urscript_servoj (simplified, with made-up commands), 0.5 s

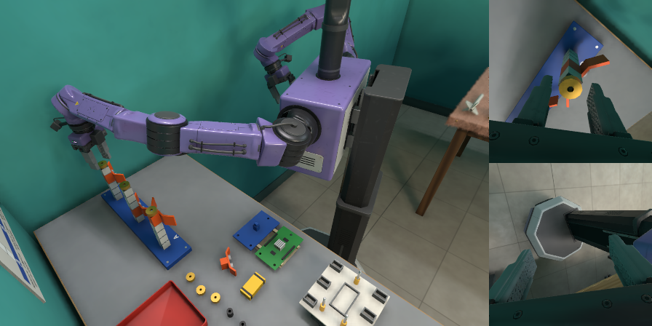R joints 151 59 36 136 -10 -108 10, 255 -222 192, -49 -1 -87, -86 16 48, 94. L joints 106 38 68 44 -37 -111 -129, 643 413 193, 0 0 -100, 19 -98 0, 46. Torso joints 715. Base. Camera -142 796 758, 40 -65 -64, -87 -49 -6
right: servoj([2.6370, 1.0259, 0.6215, 2.3779, -0.1694, -1.8843, 0.1669])
right: rq_move(0)
left: servoj([1.8541, 0.6696, 1.1808, 0.7708, -0.6371, -1.9365, -2.2594])
left: rq_move(130)
set_torso([0.715])
set_base([0.000, 0.000, 0.0000])

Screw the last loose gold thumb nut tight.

right: servoj([2.6380, 1.0268, 0.6209, 2.3781, -0.1690, -1.8854, 0.1671])
left: servoj([2.0995, 0.7866, 1.1268, 1.0989, -0.5136, -2.0868, -1.9741])
set_base([0.000, 0.000, -0.0002])
